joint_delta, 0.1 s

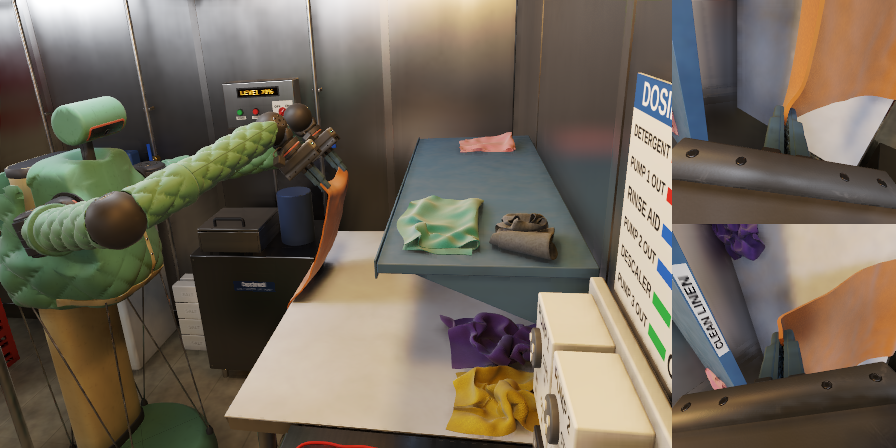R joints 106 31 -84 106 -109 84 -24, 821 6 1236, 62 10 -78, -77 -13 -63, 3. L joints 89 51 -64 115 66 -94 -33, 797 242 1220, 63 0 -78, -78 0 -63, 3. Torso joints 623. Base. Camera 1306 -1340 1646, -30 89 -34, 95 30 -8

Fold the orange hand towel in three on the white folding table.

R488498495489492489495498 L489497495485494512492498 B500500500
